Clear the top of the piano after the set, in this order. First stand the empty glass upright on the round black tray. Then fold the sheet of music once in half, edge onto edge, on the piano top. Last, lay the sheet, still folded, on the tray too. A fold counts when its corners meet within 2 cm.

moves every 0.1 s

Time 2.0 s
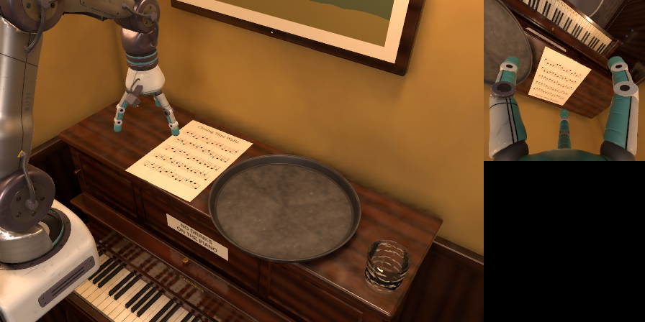C539 R456634454500600500419500559119t500431623i559534623m441534623e428554409

R501500499
R504500497501502500500
R509501494502504499500
R517502489504508497500
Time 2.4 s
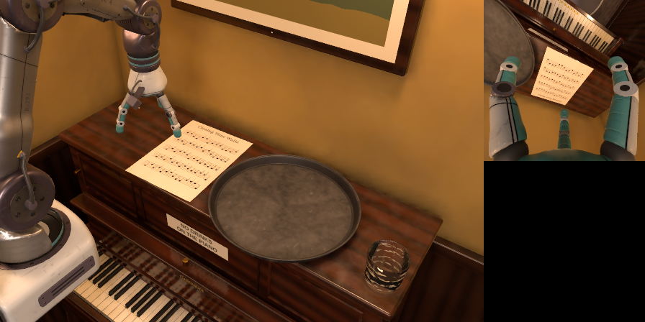C539 R458634453501600502421500562119t500431623i559534623m441534623e428554408

R524504485506512496500
R529505481507515495500
R531505480508517494500
R533505479508517494500
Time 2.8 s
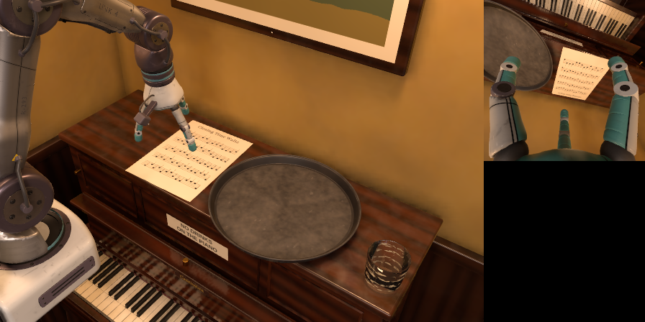C539 R469636447510599511436498577119t500431623i559534623m441534623e429552403

R534505479508517494500
R535505478507516493500
R536505477507516493500
R537506476507516492500
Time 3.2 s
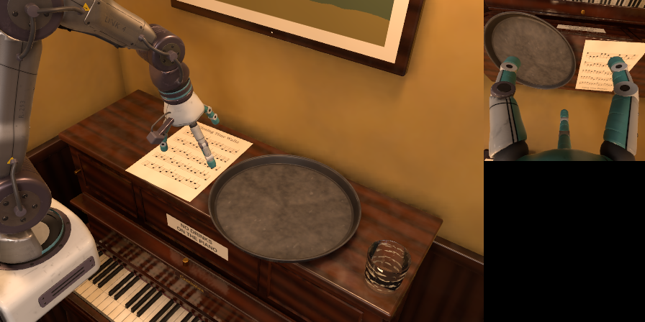C539 R483638439522596517455495589119t500431623i559534623m441534623e432552400

R537507475508517492500
R537507475508517491500
R538508474507516491500
R538509473507516490500
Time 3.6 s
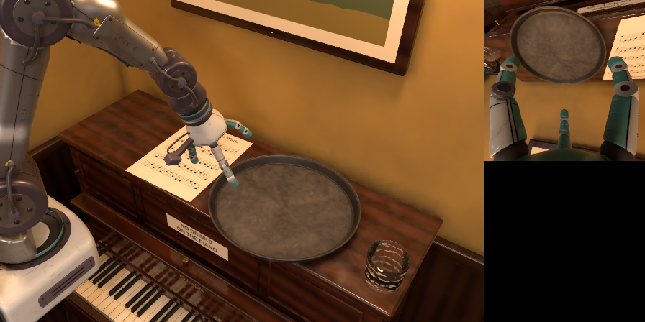C539 R497641431537591520475489596119t500431623i559534623m441534623e436553398

R538509473507516490500
R538510472507515489500
R538510472507515489500
R539511471507515488500
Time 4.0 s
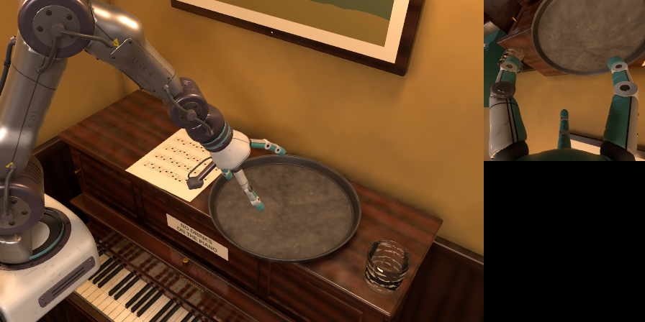C539 R512645421554582519494481598119t500431623i559534623m441534623e443556396

R538512470507515488500
R538513468507514488500
R538514468507514487500
R539515468507514487500
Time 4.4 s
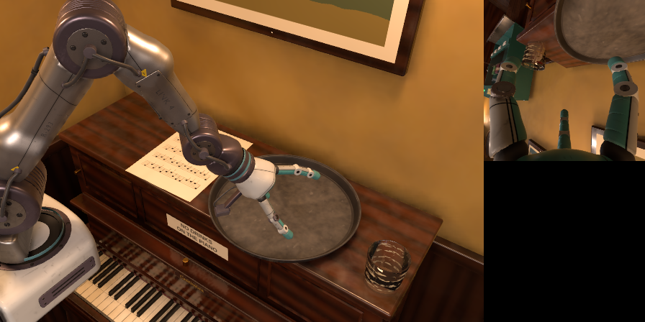C539 R528650409570570515509471595119t500431623i559534623m441534623e454561394

R539516467507513486500
R539515467506512486500
R537515468506511487500
R531513473505509489500
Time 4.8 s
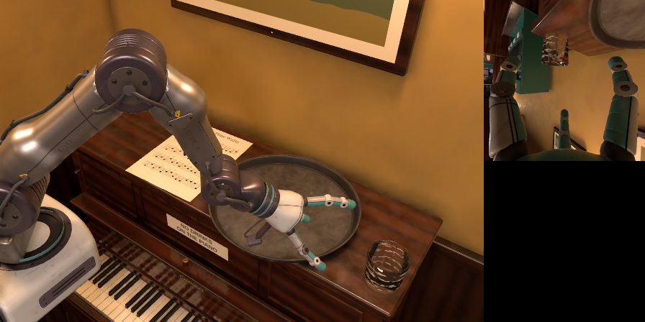C539 R543656397583556508518460590119t500431623i559534623m441534623e467572390

R523510480504507491500
R513505488502504494500
hold
R500500498
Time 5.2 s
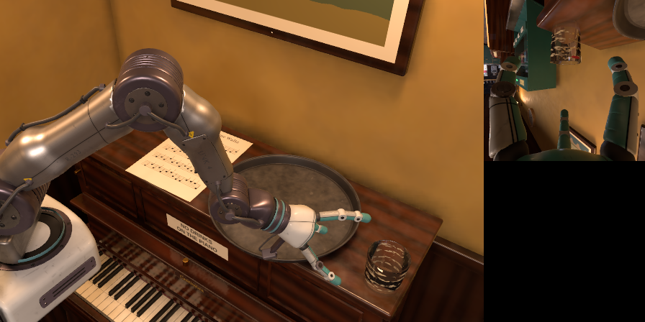C539 R548658393586550505520457588119t500431623i559534623m441534623e472578388

hold
hold
R508504500500500499500
R517510500500500498500
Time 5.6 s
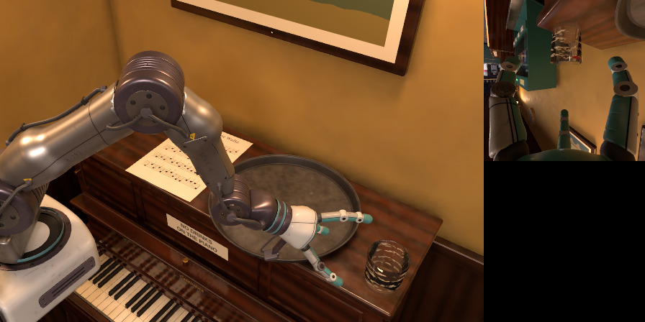C539 R550659393587549505520457588119t500431623i559534623m441534623e473579388

R527516501500500496500
R532518501500500496500
R534516502500500496500
R533513502501500497500
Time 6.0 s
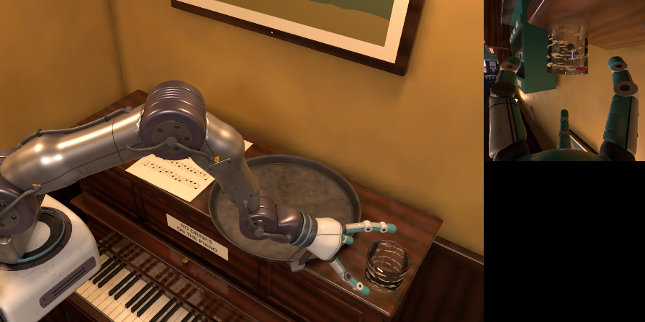C539 R563665393589545505517456588119t500431623i559534623m441534623e479590388

R530510502
R527507501500500499500
R524505501
R520504501
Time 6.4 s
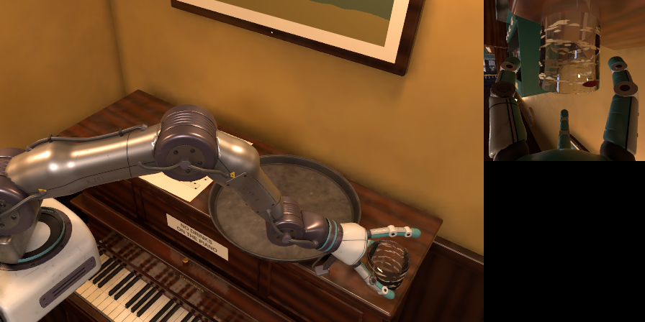C539 R574669394590544505517455588119t500431623i559534623m441534623e483600388

R511502501
R503500500
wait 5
R499499500
hold
hold
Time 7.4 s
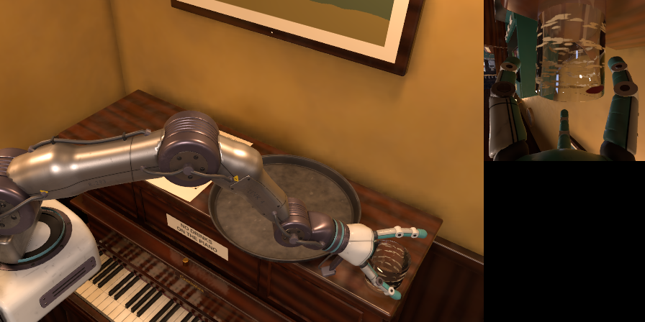C539 R576669394590544505517455588119t500431623i559534623m441534623e484603388

Rt500511500i490494500m510494500
Rt500512500
Rt500511499i491495499m509495499
Rt500507499i491495499m509495499
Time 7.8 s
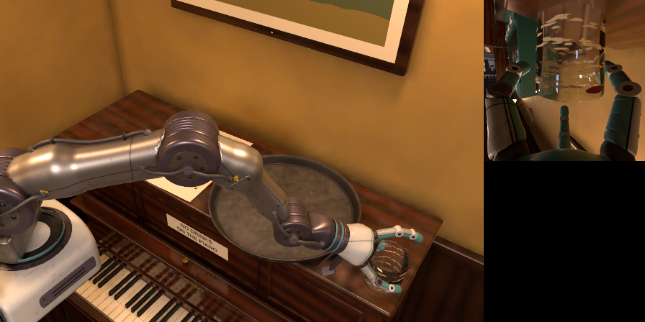C539 R576669394590544505517455588099t500444623i549528623m452528623e484603388

Rt500506500i499499500m510494500
Rt500505500i502501500m511494500
Rt500505500m509495500
Rt500506500m504498500
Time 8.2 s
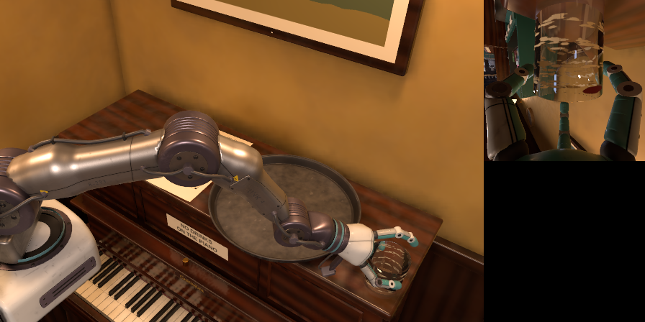C539 R576669394590544505517455588086t500451623i549528623m463521623e484603388

Rt500508500m503498500
Rt500508500
Rt500499500i493496501m506497499
Rt500509500i478488501m519489496
